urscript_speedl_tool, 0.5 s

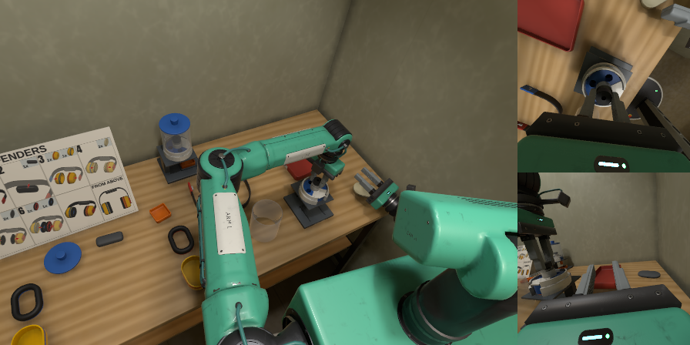R 451 853 724, -68 -18 71, 72 0 70, 33. L 283 835 668, 0 100 0, 67 0 -74, 29. Base. Camera 995, 8 77 63, 99 -10 0

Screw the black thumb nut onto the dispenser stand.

speedl(in_tool([0.000, 0.000, 0.000, 0.00, 0.00, 0.00]), a=5) # right
rq_move(179) # right
speedl(in_tool([-0.001, 0.001, -0.005, 0.00, 0.00, 0.01]), a=5) # left
rq_move(149) # left
set_base([0.000, 0.000, 0.000])
